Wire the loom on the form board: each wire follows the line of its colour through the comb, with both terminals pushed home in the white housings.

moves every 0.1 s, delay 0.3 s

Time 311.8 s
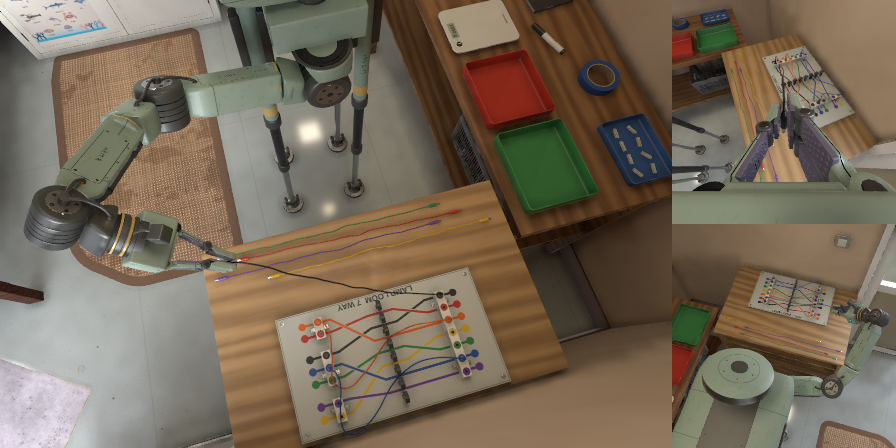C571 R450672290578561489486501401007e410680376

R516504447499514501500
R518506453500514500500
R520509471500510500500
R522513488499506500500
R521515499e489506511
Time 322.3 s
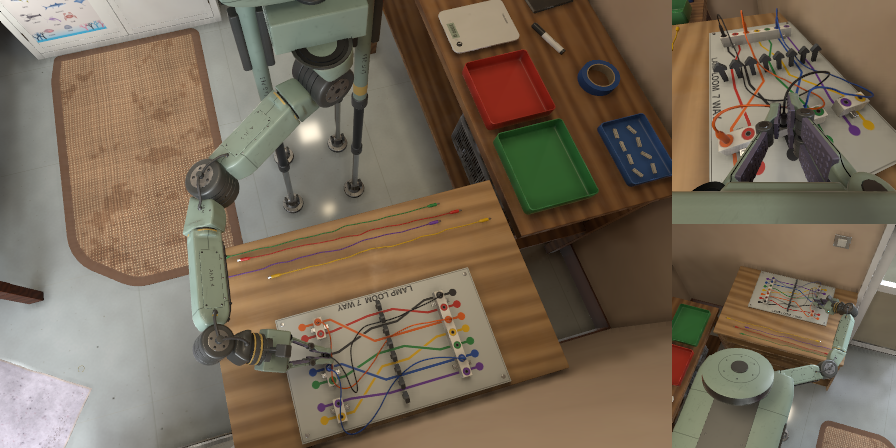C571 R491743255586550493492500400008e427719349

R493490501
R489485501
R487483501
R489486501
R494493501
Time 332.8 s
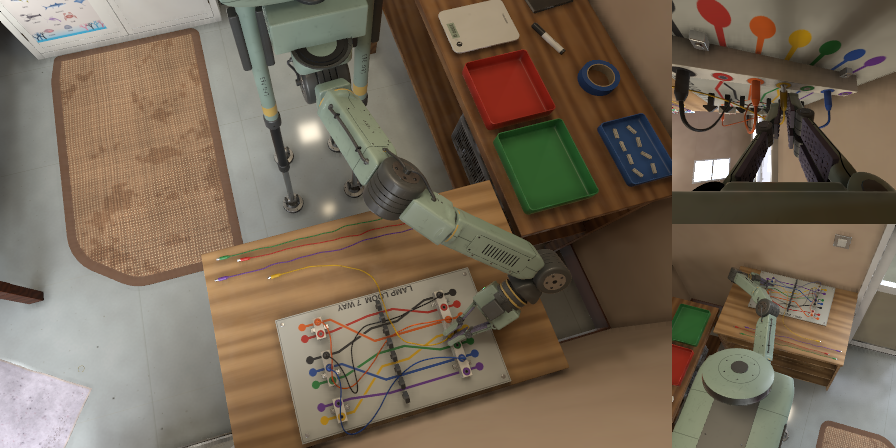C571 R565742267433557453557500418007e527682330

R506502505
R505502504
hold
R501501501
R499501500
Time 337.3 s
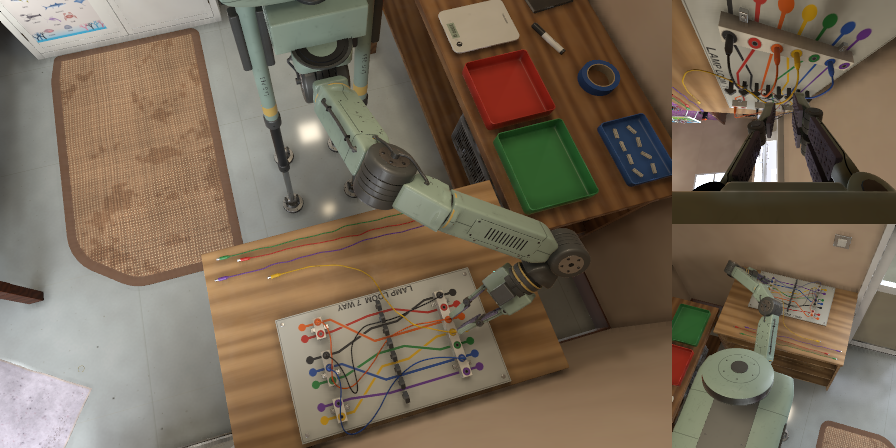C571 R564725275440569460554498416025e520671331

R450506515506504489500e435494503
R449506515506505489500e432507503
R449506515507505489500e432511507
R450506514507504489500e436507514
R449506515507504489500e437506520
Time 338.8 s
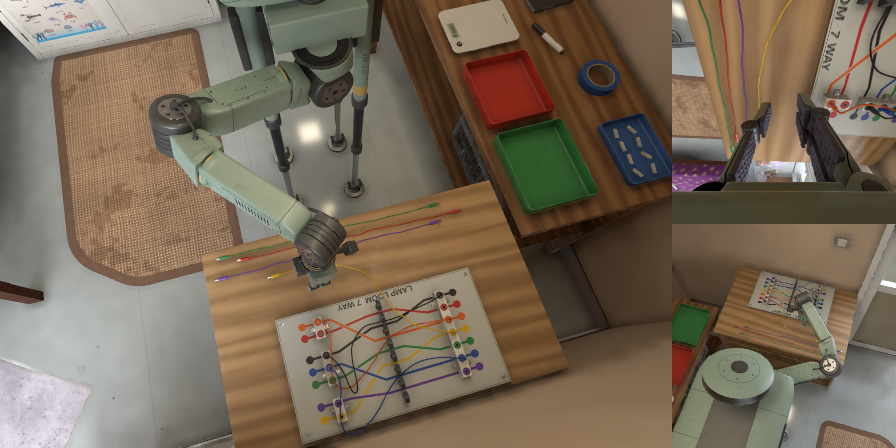C571 R480732300495600496534498406032e418676364

R475524507e488513518
R484518505e493509511
R492509503e497505505
R497503501
hold
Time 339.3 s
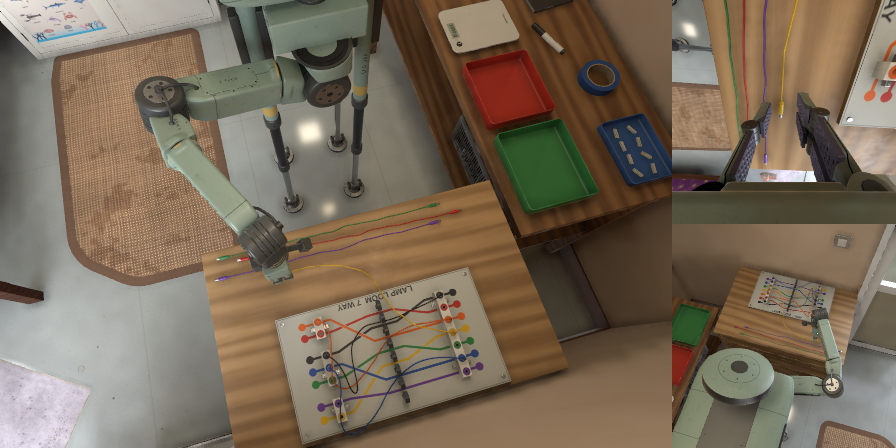C571 R464743305501600500533500405032e409683377

hold
R500509499500502500482
R500518499500504500500
R501520499500504500500
R501517499
R500514499500501500500
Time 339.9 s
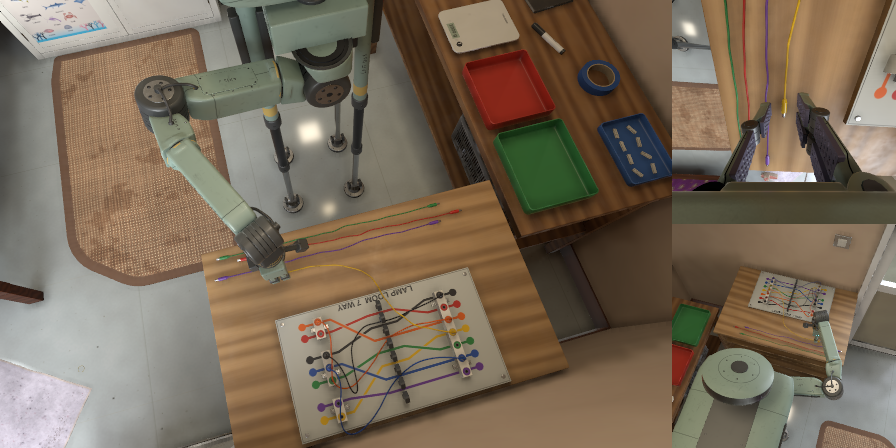C571 R463745305500600500531500405032e409684377

R500512500
R500508500
hold
hold
R499500500500500500486
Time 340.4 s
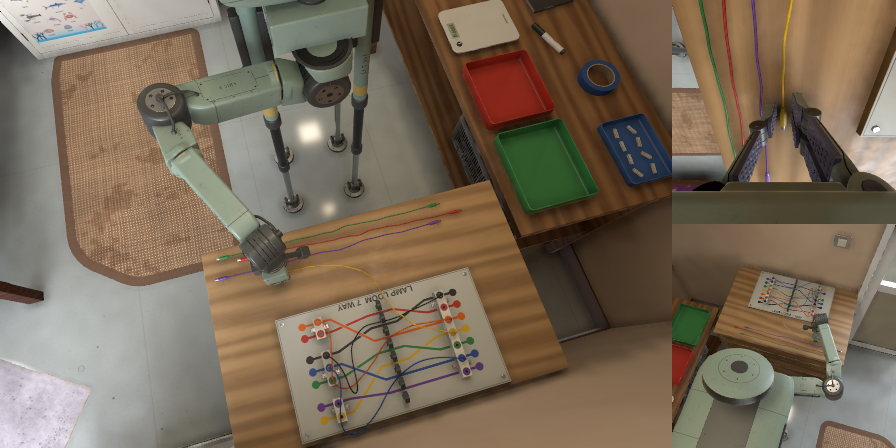C571 R463755305500600500527500404014e408688376

hold
hold
hold
hold
hold
hold
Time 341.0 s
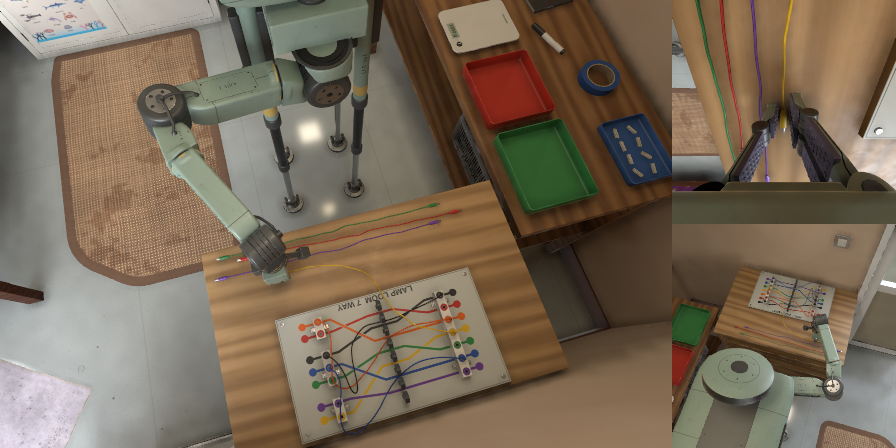C571 R463755305500600500528500404014e408688376

hold
hold
hold
hold
hold
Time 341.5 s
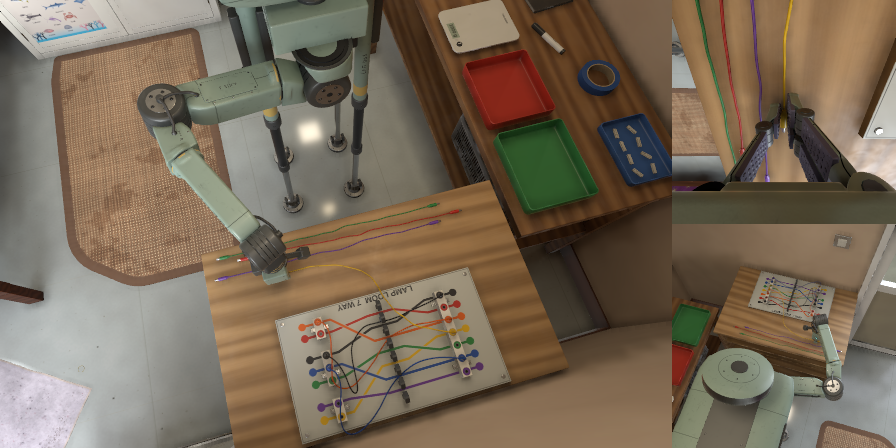C571 R463755304500600500528500404007e408688376

R503490500
R506479501500501499500
R512472508501502495500
R518470517501503491500
R523468524501505487500
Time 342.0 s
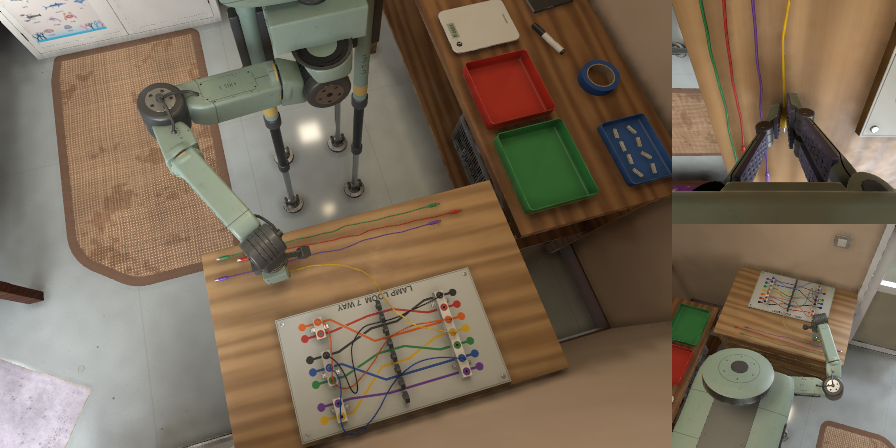C571 R464752304500600500527500404007e408688376

R525465529502506484500
R523462528503506483500
R519457526503506482500
R511453521502506482500
R505450517502506482500
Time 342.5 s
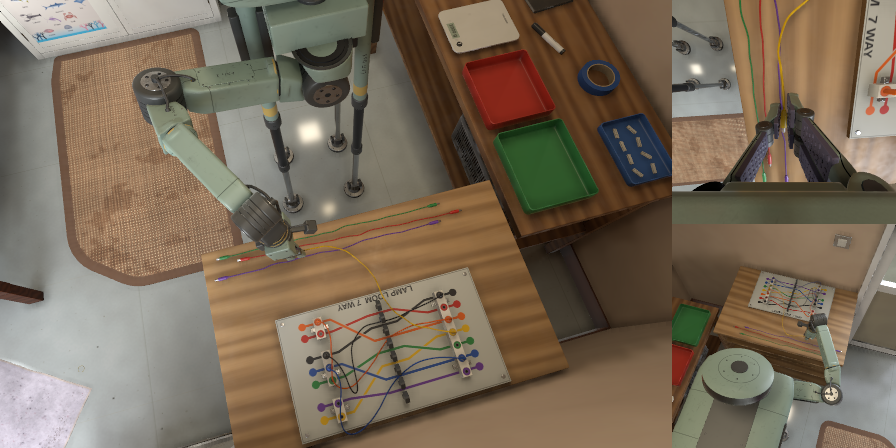C571 R476732317524597501518496402007e405686387

R500448513503506483500
R497446510503506483500
R495446509502506483500e498500514
R495446509502506483500e498499514
R494446508502506483500e499499511
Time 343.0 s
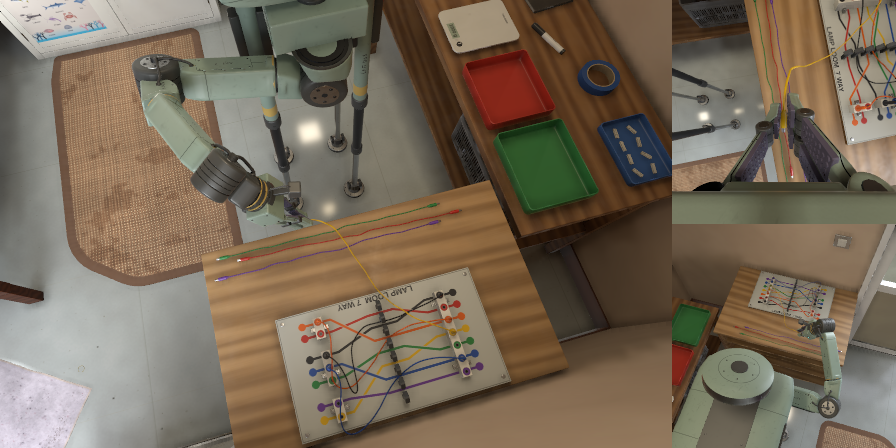C571 R478705326553585499505496400007e402688397

R493447504502506484500
R487454491501505486500
R481464476501504488500
R477481462501502493500
R476494453e507493469
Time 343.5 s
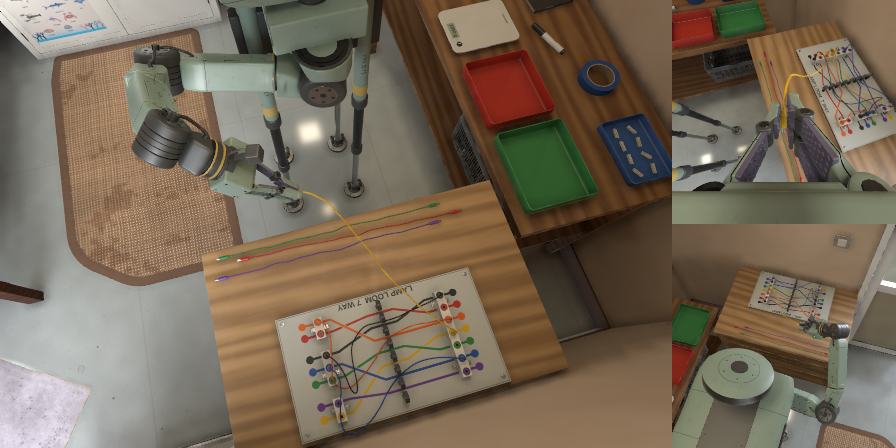C571 R475679329573568495494499400007e402687402

R479501451e509493467
R481502449e512493464
R483503447500501500500e516491460
R485502445500502500500
R489501447499504501500
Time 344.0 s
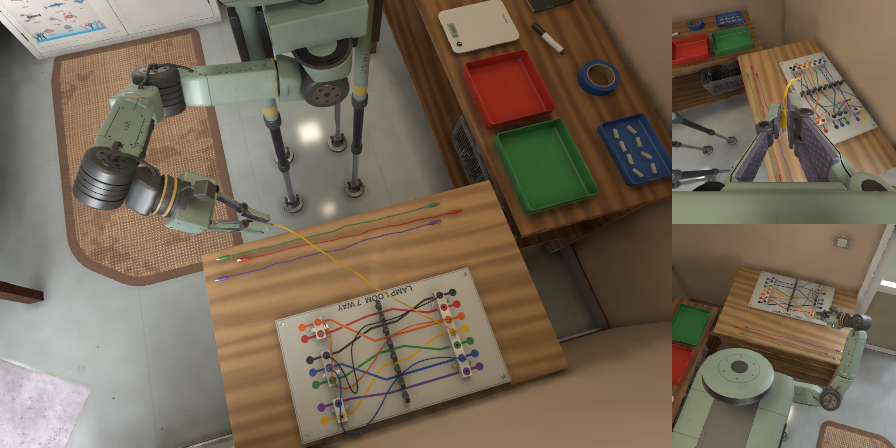C571 R462672305579562494492501400007e406684384

R491501445499507501500
R494501444499510501500
R497501444499513501500
R501502445499517501500
R504502448499519501500
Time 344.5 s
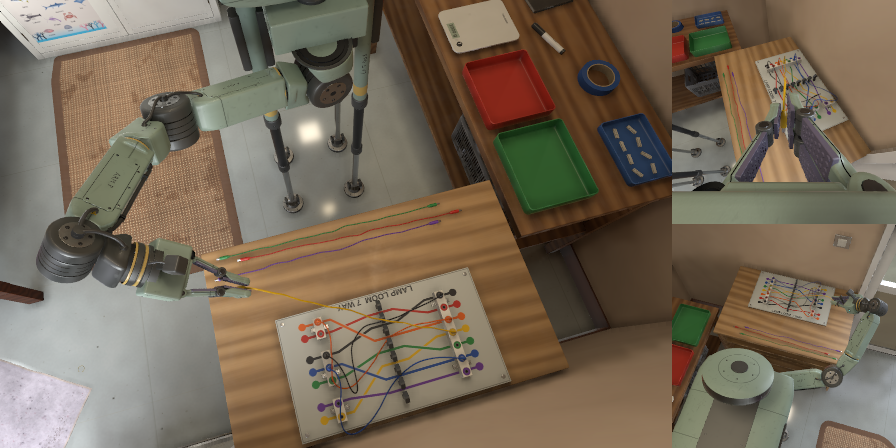C571 R457672279578561489486501401007e416679366

R506502452500519501500
R509501456499519500500
R510502460499519500500
R511502463499519500500
R512503467499518501500e503493499
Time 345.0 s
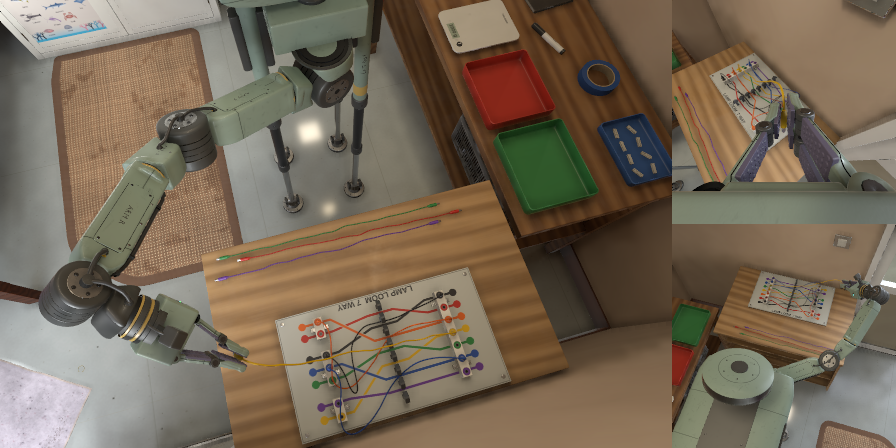C571 R459673250570562465454501411007e428675352

R513505473499516500500e501493500
R517509484500511500500
R521513495500506500500
R520513503
R517511505
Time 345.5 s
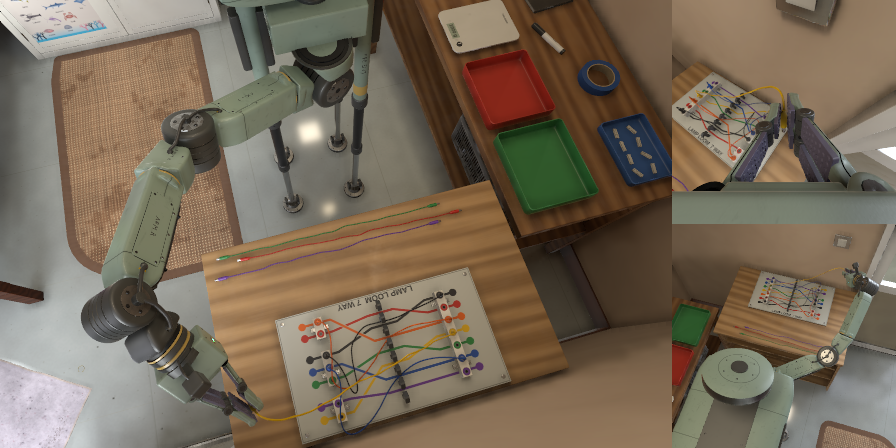C571 R465674235558562447432500427007e430672350

R510507504
R503503501500500500500
hold
hold
hold
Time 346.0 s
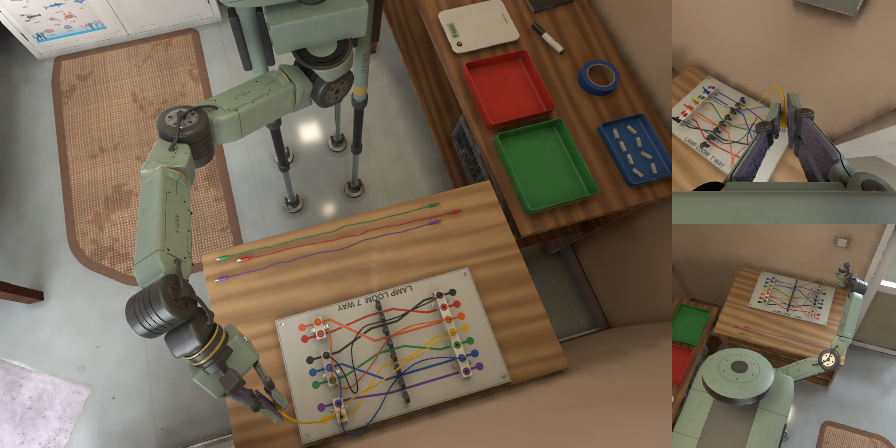C571 R474680236556562445430500429007e427674353

hold
R501502509
R503506517
R506512518
R510517515
R513520512500497500500
R513520511500494500500
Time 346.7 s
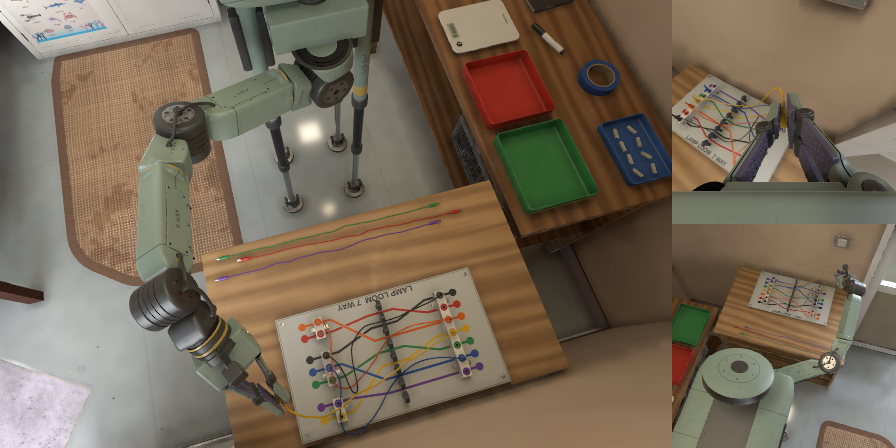C571 R474682240556562444429500429007e422675359

R509515510500491500500
R506509509501489500500
R505505508501489500500
R505505507500489500500
R505505507500489500500
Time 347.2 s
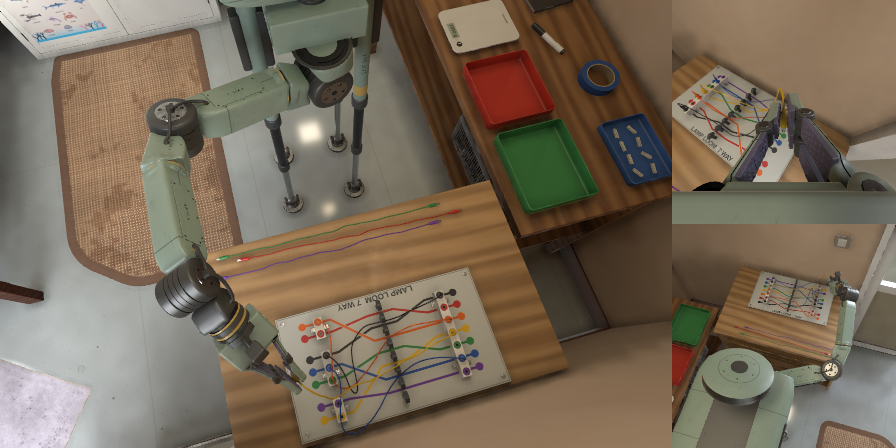C571 R480691247561562450437500423007e419681360

R505505508500489499500
R504505508500489500500
R504505508500489500500
R505506508500489500500
R504506507500490500500
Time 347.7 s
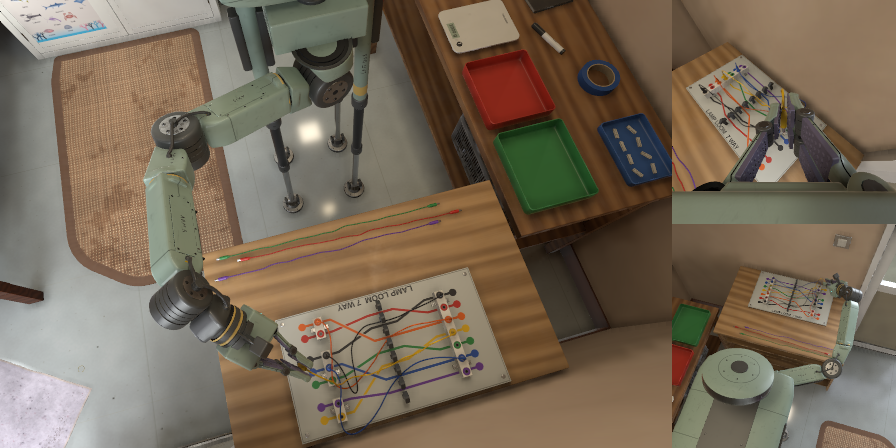C571 R483693250569562462452500412007e420685357

R504505506500490500500
R503503505500492500500
R502502503
hold
hold
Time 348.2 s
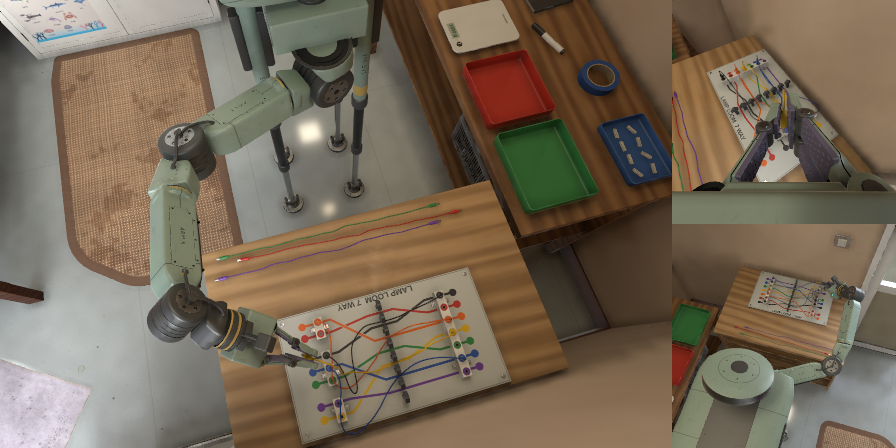C571 R485696255576561478472500404007e423689352

hold
hold
R501502508499502497500
R502505518498504493500
R506509531498505491500
R514514539498505491500
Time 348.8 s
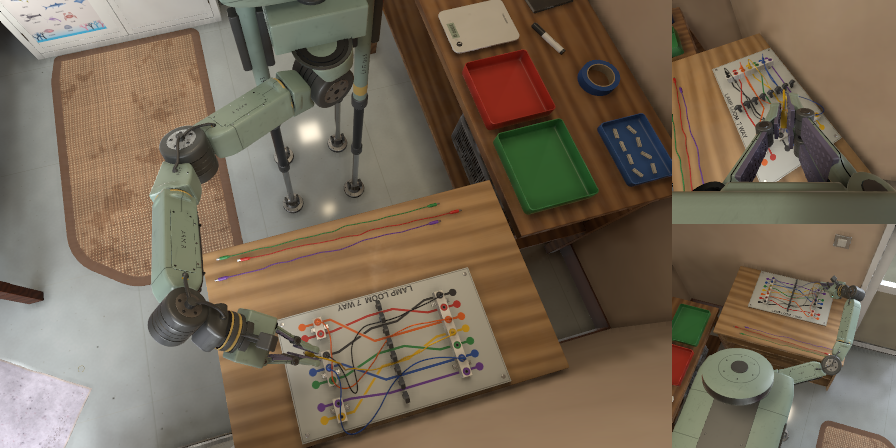C571 R486697256577560478473500404007e422690353

R523520539498503494500
R527524529e487515522
R520527499
R509527468
R503527452501500499500
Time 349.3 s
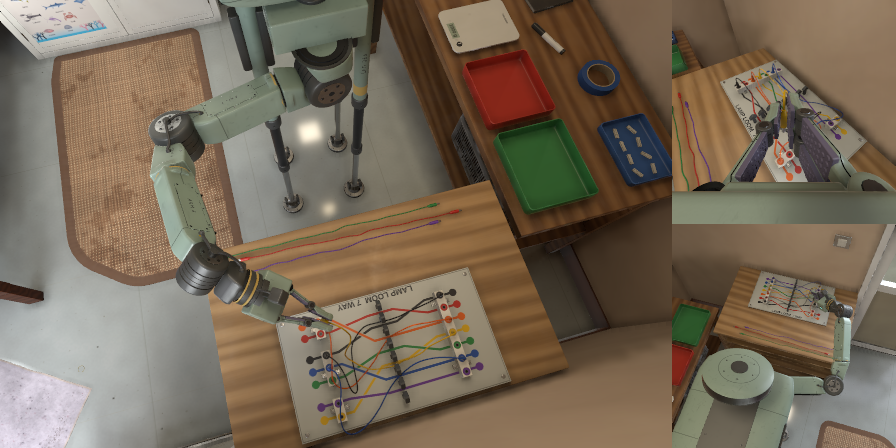C571 R493704273581550470466499406007e411701369

R502526449
R501525449
R502525450499501501500
R505524451
R509524451
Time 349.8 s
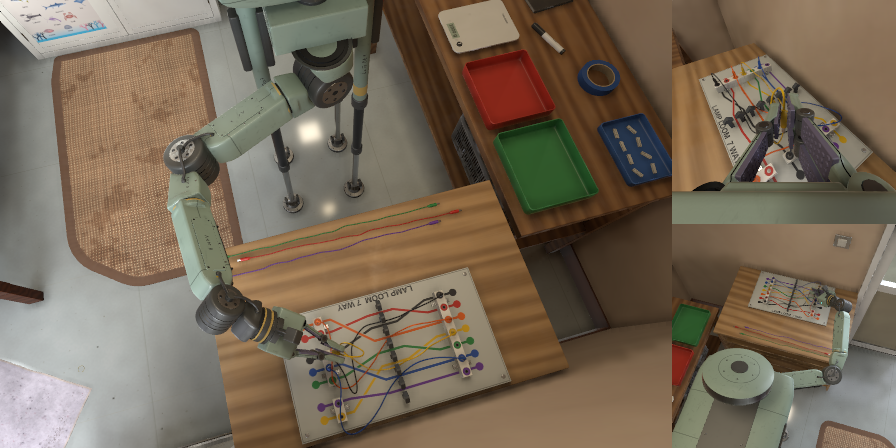C571 R497720251582550472467501406007e421708353

R512524455
R512524462
R507524473
R502522483
R500515491
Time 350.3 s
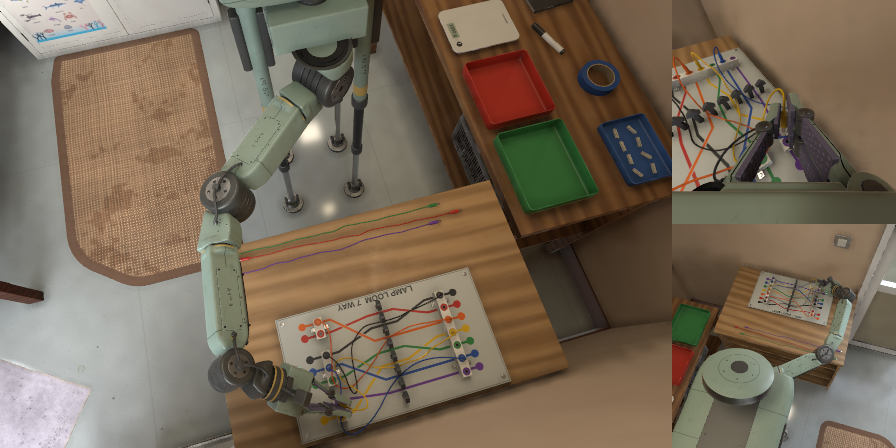C571 R501732229582550472467501406007e439711337

R500507497
hold
hold
hold
R494500500
